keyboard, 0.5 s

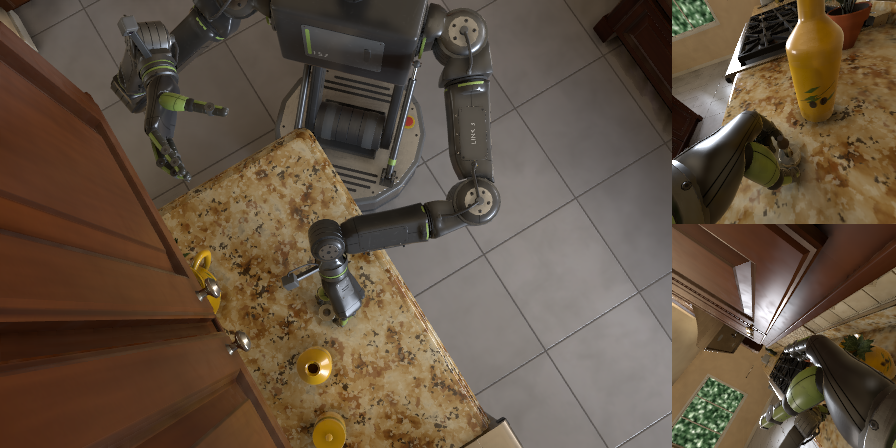R -228 964 278, 84 -13 -52, -53 -1 -85, 96, tips 15 -12 123, 21 106 124, 4 106 125, -13 107 122, -28 104 102. L -29 1357 9, -27 93 -23, -64 0 77, 24, tips 15 -19 125, 15 -72 126, 6 -44 74, -10 -40 66, -21 -39 60. Camera 1372, -1 99 15, 100 1 0

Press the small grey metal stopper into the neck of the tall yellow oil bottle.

L> x19 thumb 1 -7 -2 index 1 8 -2 middle 0 0 -3 ring 0 0 -3 little 0 0 -3
